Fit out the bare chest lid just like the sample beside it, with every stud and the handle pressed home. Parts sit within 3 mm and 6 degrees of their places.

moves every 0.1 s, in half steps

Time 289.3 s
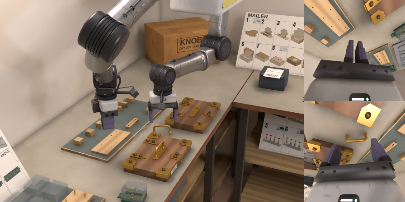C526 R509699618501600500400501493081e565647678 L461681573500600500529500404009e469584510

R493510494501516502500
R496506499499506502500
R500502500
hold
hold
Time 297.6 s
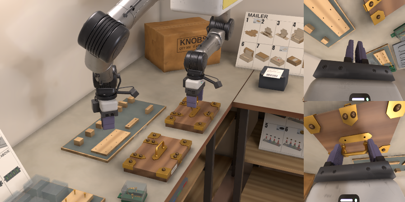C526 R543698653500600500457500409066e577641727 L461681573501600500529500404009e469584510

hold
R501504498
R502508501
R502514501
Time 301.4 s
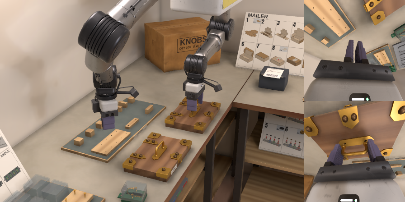C526 R543702653501600500458500409066e577641725 L461681574500600500529500404009e469584510

hold
R500514500
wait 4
R500510500
R500504500e493500504
R500494500
R500484500
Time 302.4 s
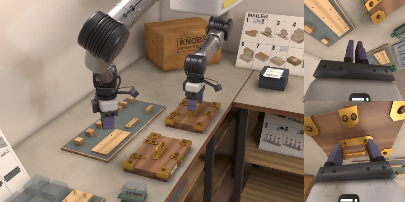C526 R543701653501600500458500409066e576641726 L461681573500600500529500404009e469584510

R500480500
R500486500
hold
R500498500
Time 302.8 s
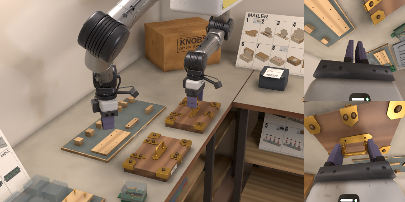C526 R543699653501600500458500409066e577641727 L461681573500600500529500404009e469584510

R500498500
hold
R500498500
hold
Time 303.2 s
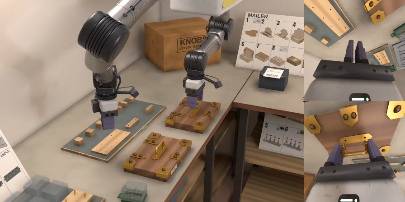C526 R543698653501600500458500409066e577641727 L461681573500600500529500404009e469584510

hold
R499500502
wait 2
R500504500
R500508500
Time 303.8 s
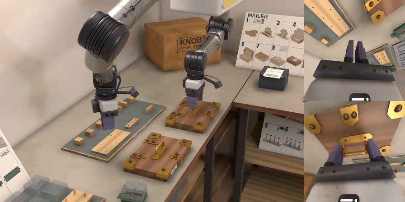C526 R543699653501600500458500409066e577641727 L461681573500600500529500404009e469584510

R499514498
R499518498
R498518499
R500516500
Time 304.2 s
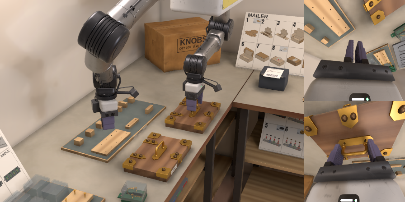C526 R543702653501600500458500409066e577641726 L461681573500600500529500404009e469584510

R500510500
R500512500
hold
R500514500
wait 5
R502510501
R502508501
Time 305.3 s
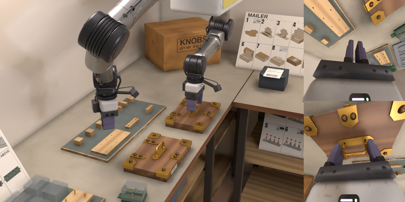C526 R543702653501600500458500409066e577641726 L461681574501600500529500404009e469584510

R502502499
R502498499
R502496499
R501496498
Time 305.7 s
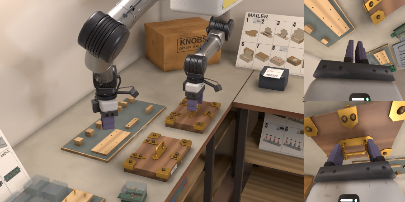C526 R543702653501600500458500409066e577641726 L461681573501600500529500404009e469584510

hold
hold
hold
hold
R500498500
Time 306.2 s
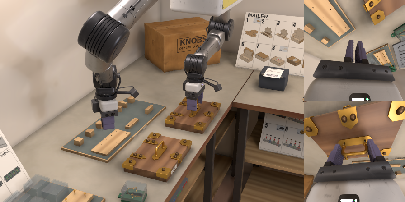C526 R543702653501600500458500409066e577641725 L461681573500600500529500404009e469584510

hold
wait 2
R500502500
R500504500
R500504500
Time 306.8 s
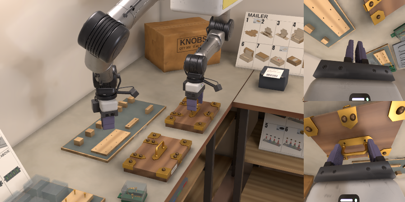C526 R543702653501600500458500409066e577641725 L461681573500600500529500404009e469584510

R500504500
R500504500
R500504500
R499504502
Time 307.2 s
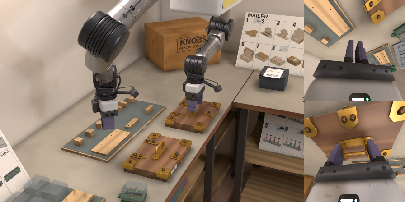C526 R543703653501600500458500409066e577641725 L461681573500600500529500404009e469584510

hold
R499504502
R499504502
R500504500
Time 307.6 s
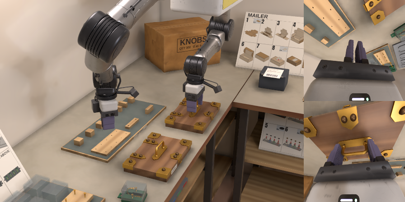C526 R543703653501600500458500409066e577641725 L461681573500600500529500404009e469584510

hold
hold
R500500500
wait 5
R500502500
R500506500
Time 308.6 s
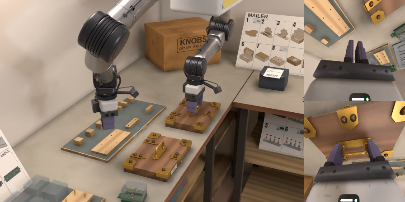C526 R543704653501600500458500409066e577641725 L461681573500600500529500404009e469584510

R500508500e492500500
R500510500
R498514499
R500516500
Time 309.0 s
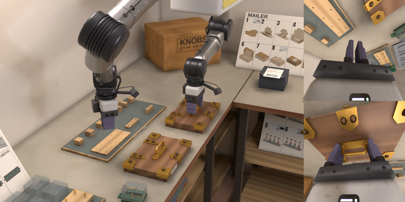C526 R543705653501600500458500409066e576641725 L461681574501600500529500404009e469584510

R500518500
hold
R499520502
hold
hold
R500518500
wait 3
R500514500
R500510500
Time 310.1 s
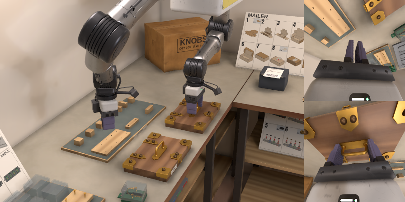C526 R543705653501600500458501409066e576641725 L461681574501600500529500404009e469584510

R500506500
R500502500499500502514
R500502500499500502510
hold
hold
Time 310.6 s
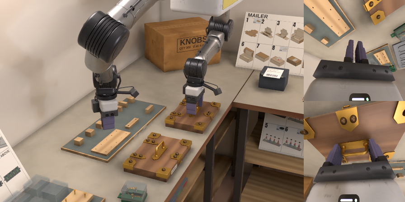C526 R543706653501600500458500409076e576641725 L461681573500600500529500404009e469584510

hold
hold
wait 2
R500490500 L500500500500500500540
R500476500 L500500500500500500540
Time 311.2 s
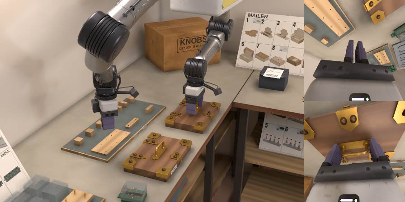C526 R543705653500600500458500409076e577641725 L461681573500600500529500404009e469584510

R502456501 L500500500500500500540
R504440501500500500518e499494512 L500500500500500500540
R506434500 L500500500500500500540
R511434497 L500502500500500500540
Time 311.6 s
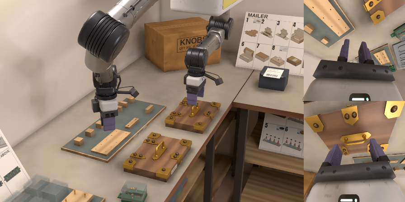C526 R544693653500600500458500409076e577640727 L461681573500600500529500404032e469583510

R530434487 L500502500500500500540
R549436480 L502500501500500500540
R559438472e525504482 L502500501500500500540
R564440469e525506476 L500500500500500500534
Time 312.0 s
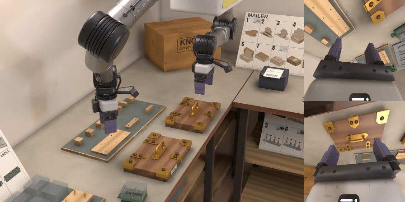C526 R553679649500600500458500409094e582640725 L461681574500600500529500404068e469584510

R564440469
R564444469
R550458476
R531474485
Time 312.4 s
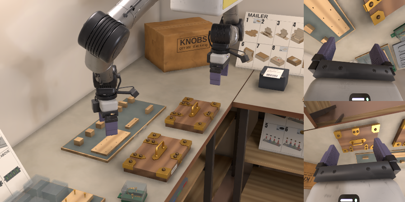C526 R565668643500600500458500409094e589641719 L461681573501600500529500404093e469584510

R514488495
R505496497
hold
hold
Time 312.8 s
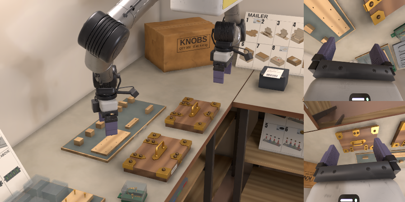C526 R567666642500600500458500409094e590642718 L461681574500600500529500404093e469584510

hold
hold
hold
hold
